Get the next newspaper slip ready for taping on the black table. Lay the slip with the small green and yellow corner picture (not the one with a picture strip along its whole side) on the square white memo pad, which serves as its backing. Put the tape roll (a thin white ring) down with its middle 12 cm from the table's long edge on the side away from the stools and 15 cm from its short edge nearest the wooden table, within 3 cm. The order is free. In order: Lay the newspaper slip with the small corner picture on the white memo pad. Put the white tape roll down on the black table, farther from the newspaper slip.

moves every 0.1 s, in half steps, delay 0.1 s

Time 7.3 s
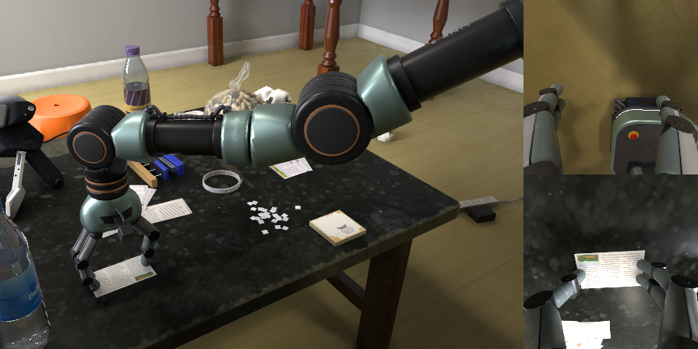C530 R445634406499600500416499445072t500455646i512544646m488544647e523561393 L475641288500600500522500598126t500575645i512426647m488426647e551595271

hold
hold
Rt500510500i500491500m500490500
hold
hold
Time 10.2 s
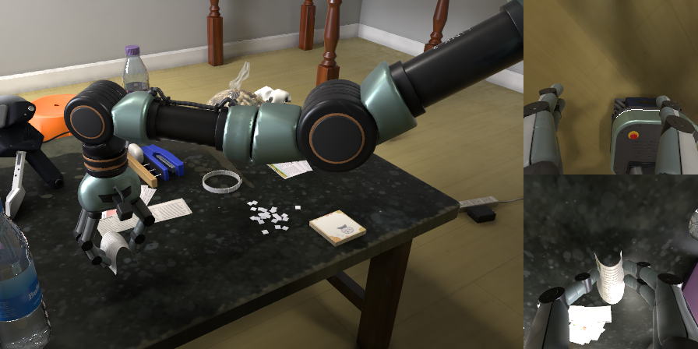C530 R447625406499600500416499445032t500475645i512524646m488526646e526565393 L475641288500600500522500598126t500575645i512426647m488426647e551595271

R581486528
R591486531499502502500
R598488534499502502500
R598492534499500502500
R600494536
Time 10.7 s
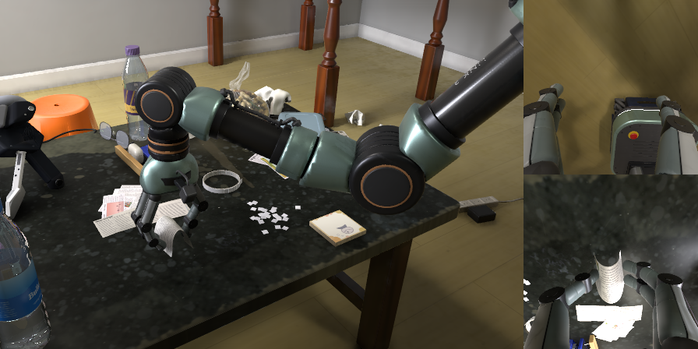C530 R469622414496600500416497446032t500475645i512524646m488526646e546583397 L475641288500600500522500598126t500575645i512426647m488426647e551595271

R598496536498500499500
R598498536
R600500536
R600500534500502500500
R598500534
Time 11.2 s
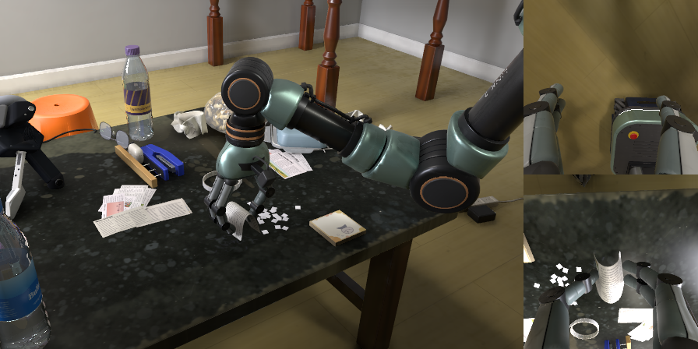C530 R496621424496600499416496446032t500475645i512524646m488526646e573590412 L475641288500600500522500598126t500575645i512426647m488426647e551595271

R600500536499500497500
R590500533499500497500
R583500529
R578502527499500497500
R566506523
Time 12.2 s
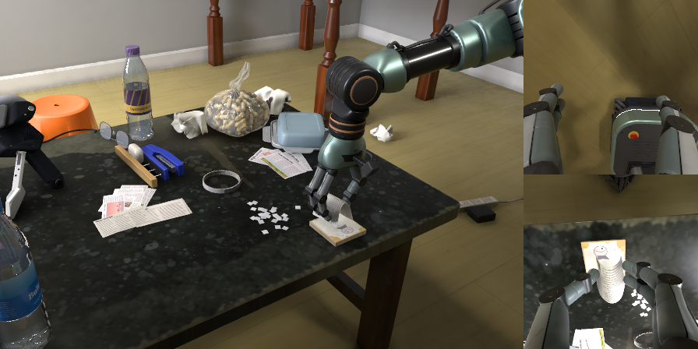C530 R537626438498600500415498447032t500475645i512524646m488526646e612544455 L475641288500600500522500598126t500575645i512426647m488426647e551595271

R504518501
R503508499
hold
hold
hold
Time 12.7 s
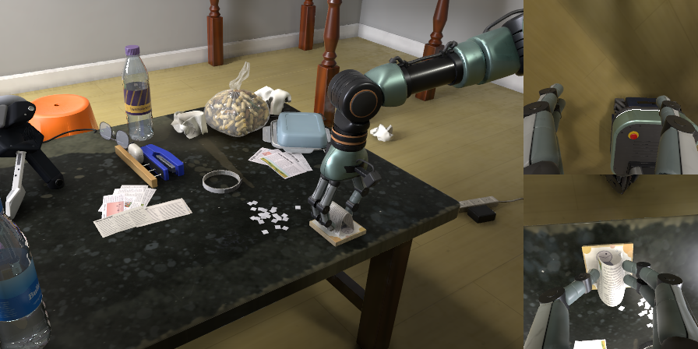C530 R538630438499600499415499447032t500475645i512524646m488526646e614551451 L475641288500600500522500598126t500575645i512426647m488426647e551595271

hold
hold
hold
R499498497
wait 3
R503496499t500496501i500503501m500503501
Rt500484502i500515502m500515502
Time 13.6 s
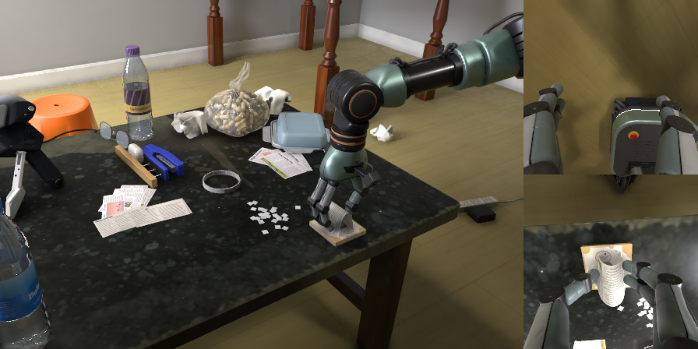C530 R538630438499600499415498447032t500475645i512524646m488526646e614552451 L475641288500600500522500598126t500575645i512426647m488426647e551595271

R501494498t500472500i500527500m500526500
R500494500t500473499i500527499m500525499
R500494500
R503492499
R503486499
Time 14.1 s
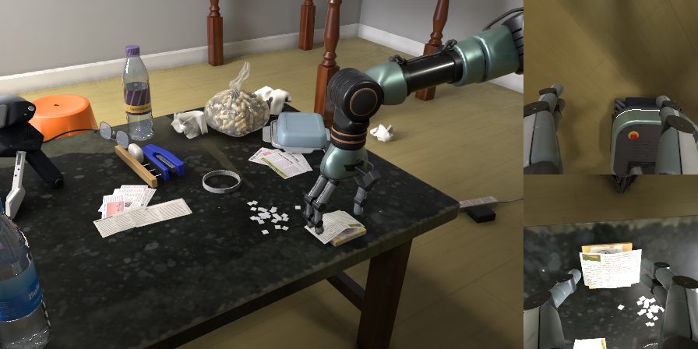C530 R538630438499600499415499447089t500446646i512552647m488552647e614551452 L475641288500600500522500598126t500575645i512426647m488426647e551595271

R500482500
R500476500
R501476498
R501484498
hold
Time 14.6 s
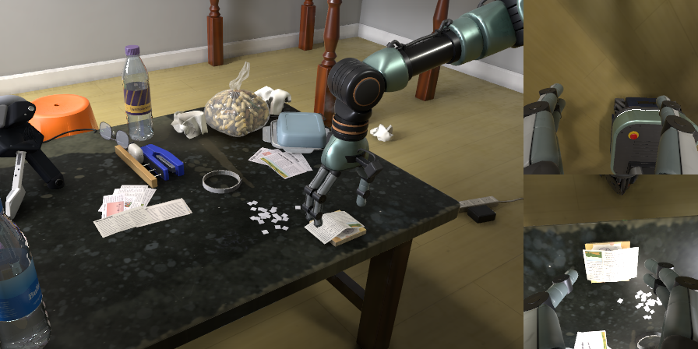C530 R538625438499600500415499447094t500443646i512555646m488555647e611540457 L475641288500600500522500598126t500575645i512426647m488426647e551595271

hold
hold
R483496513
R463496528
R441498543503500499500
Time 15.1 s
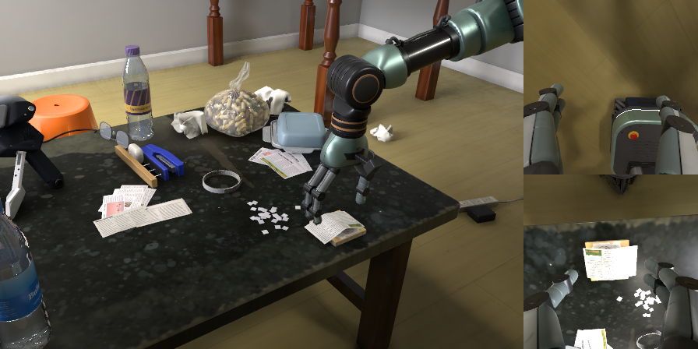C530 R536624439499600499415499447094t500443646i512555646m488555647e611542457 L475641288500600500522500598126t500575645i512426647m488426647e551595271

R425498552
R420498555
R419498557
R419498559
R417498558502500501500
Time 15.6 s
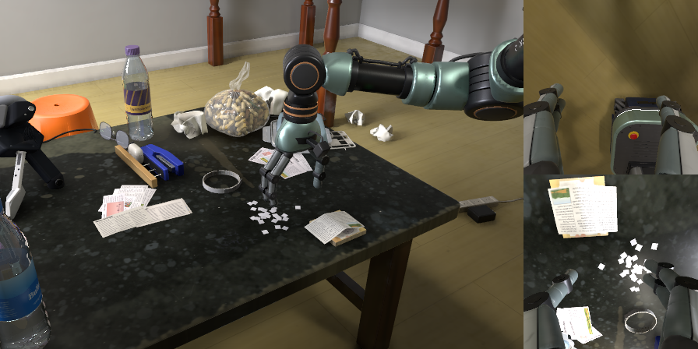C530 R516624454500600499415499447094t500443646i512555646m488555647e595570443 L475641288500600500522500598126t500575645i512426647m488426647e551595271

R417498558
R418496561
R420496559
R421496558
R434496549
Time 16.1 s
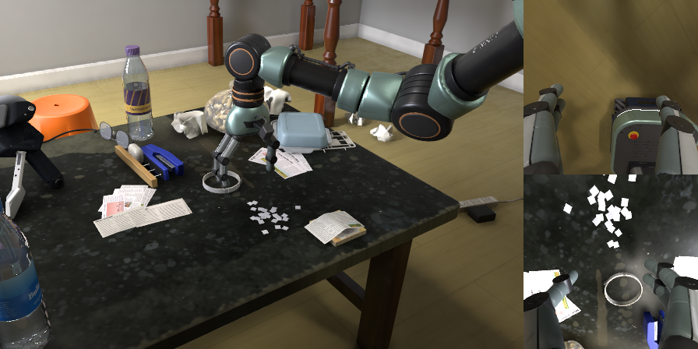C530 R494625469500600499415499447094t500443646i512555646m488555647e565573436 L475641288500600500522500598126t500575645i512426647m488426647e551595271

R451496538504500499500
R473496523
hold
R501498503
hold
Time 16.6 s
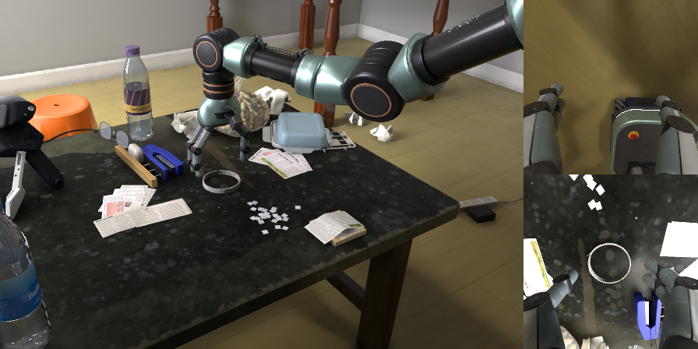C530 R482624477500600500415500447094t500443646i512555646m488555647e548564434 L475641288500600500522500598126t500575645i512426647m488426647e551595271

R502500501
R501516503
R501536503
R499538502499500502500
R499534502
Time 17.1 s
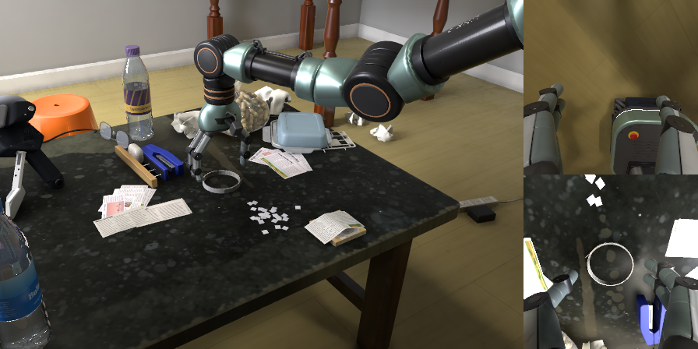C530 R482629478500600500415500447094t500443646i512555646m488555647e548564433 L475641288500600500522500598126t500575645i512426647m488426647e551595271

R500522500
R501512498
hold
R502500501
Rm500501500
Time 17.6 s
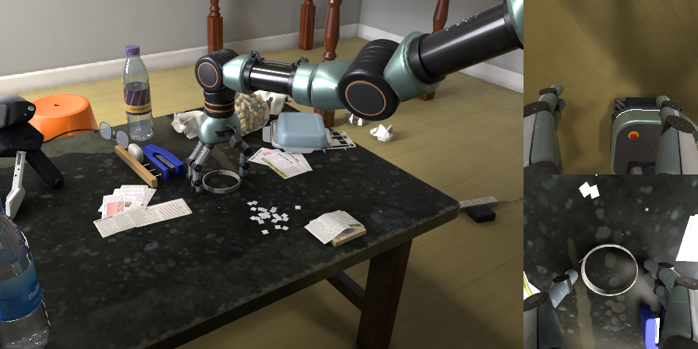C530 R482634479499600500415499447094t500443646i512555646m488555647e546563433 L475641288500600500522500598126t500575645i512426647m488426647e551595271

hold
Rt500505500i500496500m500497500
Rt500513500i500488500m500488500
Rt500512500i500487500
Ri500487500m500488500
Rt500506500i500495500m500495500
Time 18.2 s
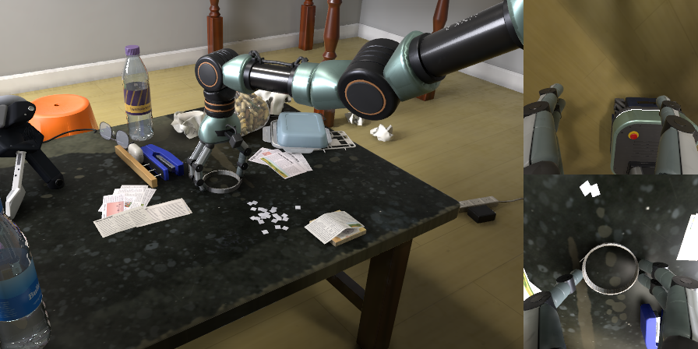C530 R482634479499600500415500447077t500452646i512546646m488546646e546563433 L475641288500600500522500598126t500575645i512426647m488426647e551595271

Rt500493500i500500501m500495500
Rt500498500i500497500m500498500
Rt500507500i500493500m500493500
Rt500518499i500485499m500486499
Rt500520498i500483498m500484498
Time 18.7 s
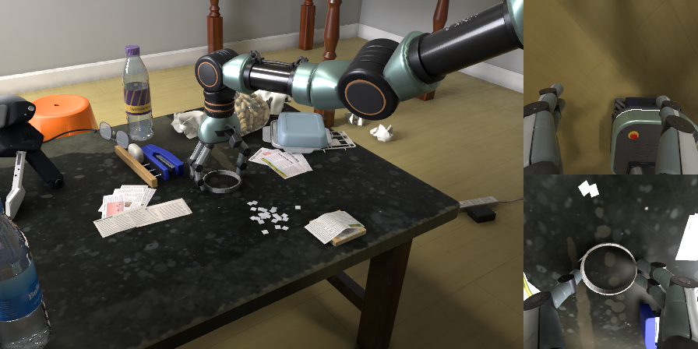C530 R481634479499600500415499447074t500451646i512543646m488542646e546563433 L475641288500600500522500598126t500575645i512426647m488426647e551595271

Rt500519498i500482498m500483498
Rt500519498m500483498
R503492499e498492499 L501492498e500492500
R504478499e498478499 L501476498e500478500
R503460499e498464499 L502460501e500464500
R503446499t500515499i500488499m500489499e500458500 L502450501e497458501
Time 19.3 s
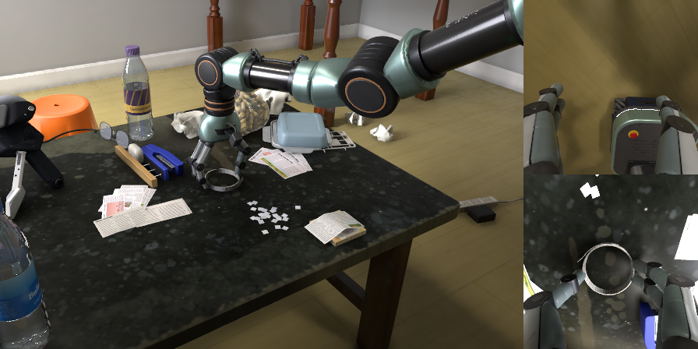C530 R482633479499600500415499447065t500455645i512538646m488537646e546561433 L475638288500600500522500598126t500575645i512426647m488426647e551593270

R501446498t500513499i500490499m500490499e500458500 L501450498e497458501
R501454498t500512499i500491499m500491499e498460499 L501454498e496460499
R501460498t500511499m500492499e498460499 L500460500e498460499
R503458499t500510500i500492499m500493499e498460499 L500460500e498460499
R503456499t500509500i500493499e498458499 L501458498e498458499
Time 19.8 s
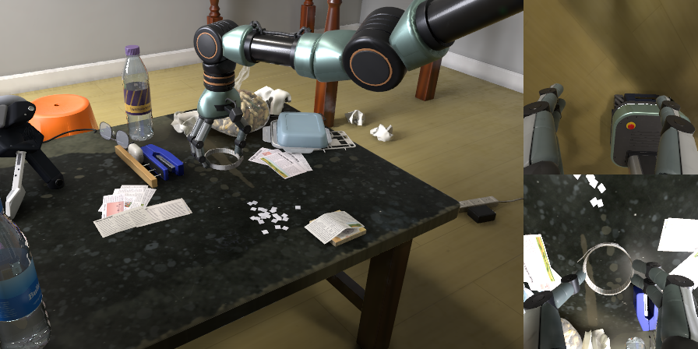C530 R482620479499600500415499447064t500455645i512538646m488536647e546550433 L475626288500600500522500598126t500575645i512426647m488426647e551582271

R503462499e496458499 L501464498e500460500
R501474498t500510499e492460497 L503476499e502462501
Rt500512499i500492499m500492499
Rt500513499
Ri500491499
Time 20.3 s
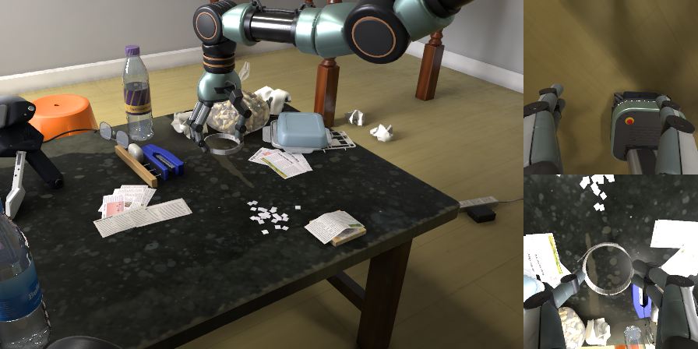C530 R482612479499600500415499447065t500455645i512538646m488536647e546540433 L475618288500600500522500598126t500575645i512426647m488426647e551573270

Rt500512499
hold
R510496497i500492499
R527500495500502500500
R552506490500504500500
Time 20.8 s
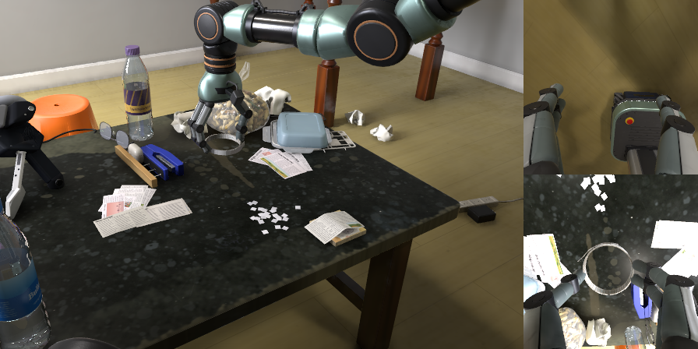C530 R483612479499600500415500447065t500455645i512538646m488536647e547541433 L475618288500600500522500598126t500575645i512426647m488426647e551573271

R579510487500506500500
R598514485500506500500
R603514483500506500500
R606516481498508499500
R603514483497508501500
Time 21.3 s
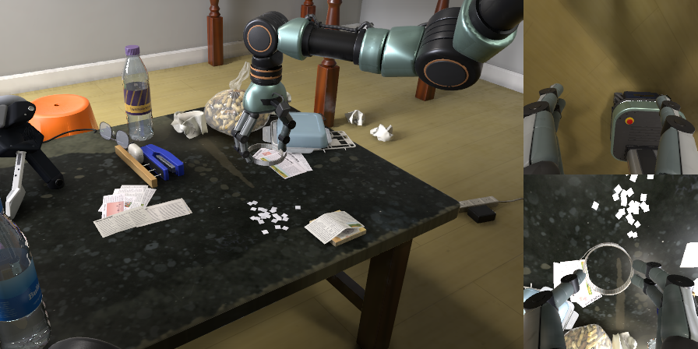C530 R507616475500600501412500452065t500455645i512538646m488536647e574552437 L475618288500600500522500598126t500575645i512426647m488426647e551573270

R601514484498506499500
R603514484498506499500
R605514483500508500500
R605514483500508500500
R599520483498506499500
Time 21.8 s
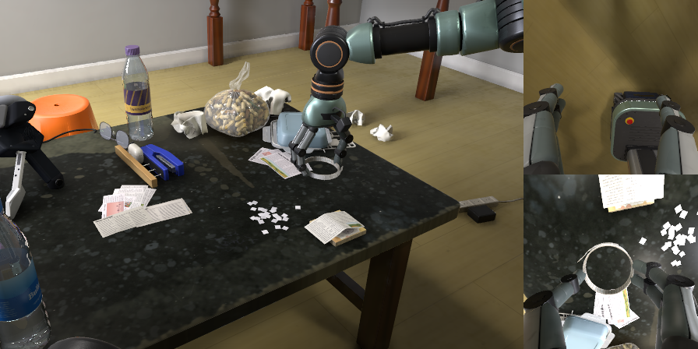C530 R535621470500600501409500458065t500455645i512538646m488536647e606541447 L475618288500600500522500598126t500575645i512426647m488426647e551573270

R594534484498506499500t500511499
R581542486498506499500
R552542490
R525536496
R511524498
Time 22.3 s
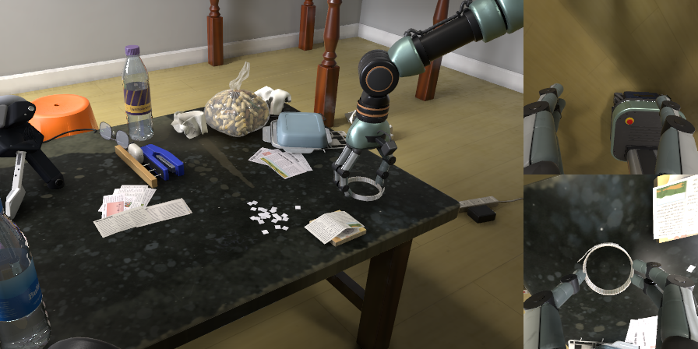C530 R555631467500600500407500462065t500455645i512538646m488536647e618526451 L475618288500600500522500598126t500575645i512426647m488426647e551573270

R505510498
R503502499
hold
R500498500
hold
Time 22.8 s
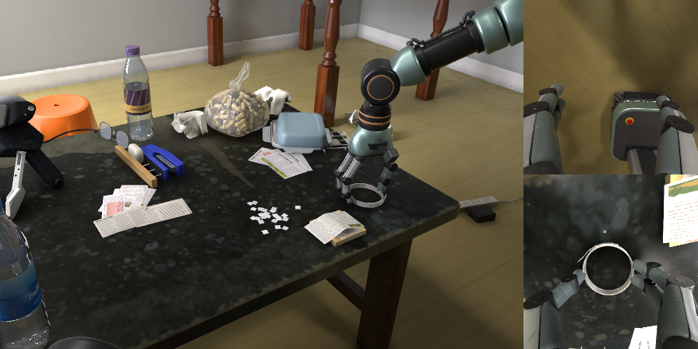C530 R556634467500600500408500462065t500455645i512538646m488536647e619531449 L475618288500600500522500598126t500575645i512426647m488426647e551573271

hold
Rt500507500i500495500m500495500
R501496498t500502500i500499500m500499500
R501494498t500499500i500501500m500501500
R501492498t500498500i500502500m500502500
R501482498t500497500i500503500m500503500
R500468500499500497500t500495500i500507500m500507500
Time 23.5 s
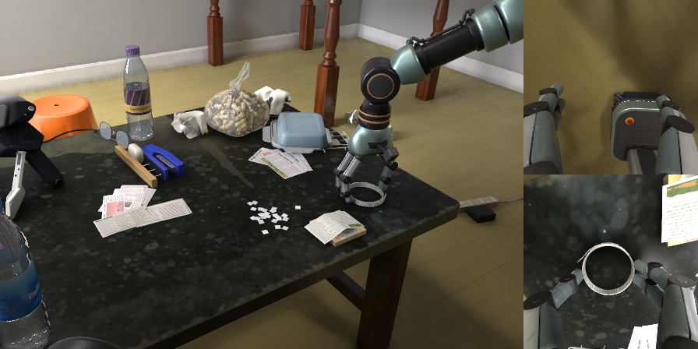C530 R556633467500600500407500462070t500452645i512540647m488539647e619530449 L475618288500600500522500598126t500575645i512426647m488426647e551573271

R503448499500500494500t500486500i500516500m500518500
R502434494500500487500t500485500i500519500m500520500
R502436488499500478500t500490500
R503444486496500473500t500497499i500506499
R505442485497500472500
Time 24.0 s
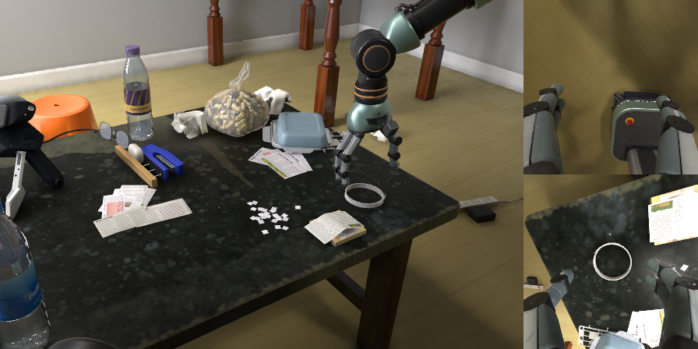C530 R556619465513599499408511462106t500437646i512560647m488560647e612513459 L475618288500600500522500598126t500575645i512426647m488426647e551573271

R505444485500500475500t500501500
R505454487500500481500
R504468489500500487500
R504482495501500492500
hold
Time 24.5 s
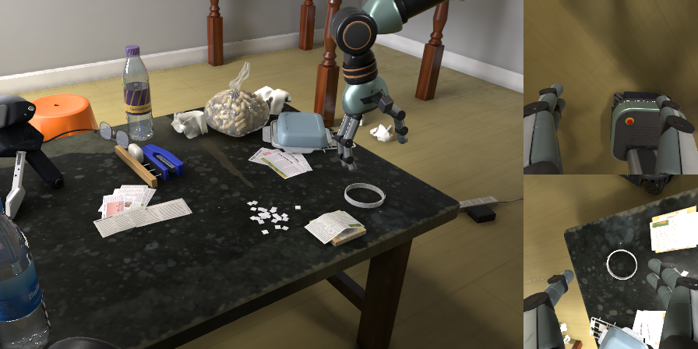C530 R557608462530595499412527462105t500438645i512560646m488561647e609513459 L475618288500600500522500598126t500575645i512426647m488426647e551573271

hold
hold
hold
hold
hold
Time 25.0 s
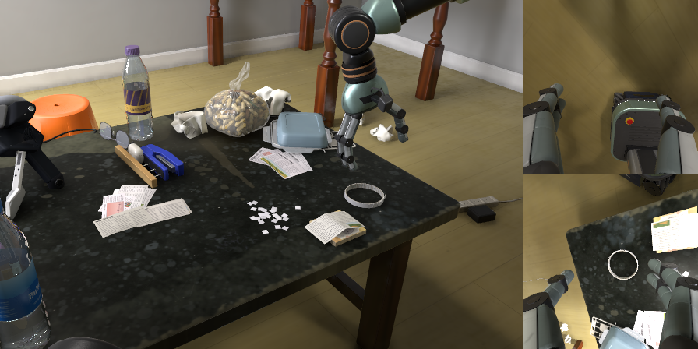C530 R557607462531595499412528462105t500438646i512560646m488561647e610515459 L475618288500600500522500598126t500575645i512426647m488426647e551573271

hold
hold
hold
hold
hold
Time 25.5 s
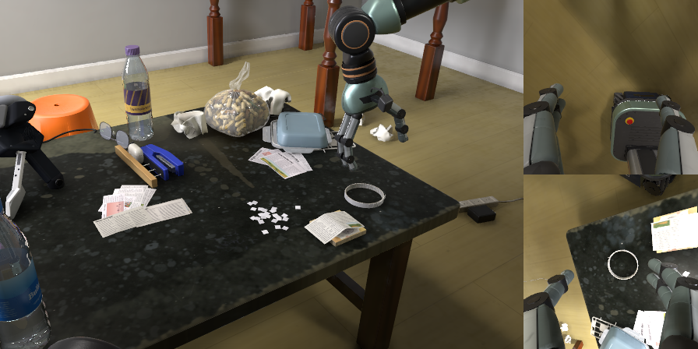C530 R557607462531595499412528462105t500438646i512560646m488561647e610515459 L475618288500600500522500598126t500575645i512426647m488426647e551573271

done
